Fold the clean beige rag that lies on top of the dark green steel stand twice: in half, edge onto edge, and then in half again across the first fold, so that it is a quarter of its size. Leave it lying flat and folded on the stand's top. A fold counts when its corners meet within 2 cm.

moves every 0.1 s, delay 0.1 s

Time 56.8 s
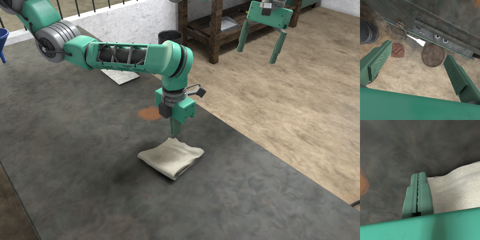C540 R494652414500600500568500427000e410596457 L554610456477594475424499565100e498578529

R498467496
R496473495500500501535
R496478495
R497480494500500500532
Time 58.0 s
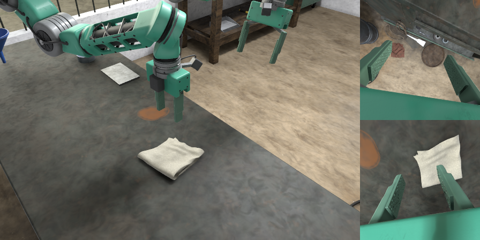C540 R491629409500600500568500427060e412590455 L555610456477594475424499565100e498578529

hold
hold
hold
hold
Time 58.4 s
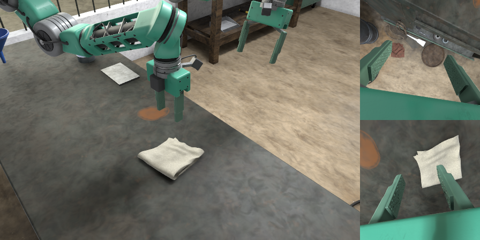C540 R491629409500600500568500427060e412590455 L555610456477594475424499565100e498578529

hold
hold
hold
hold
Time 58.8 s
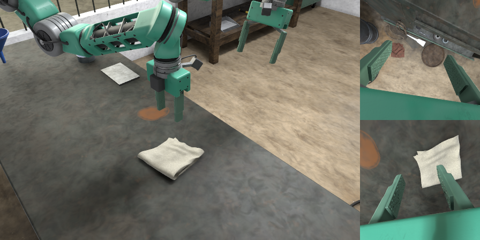C540 R491629409500600500568500427060e412590455 L555610456477594475424499565100e498578529

done
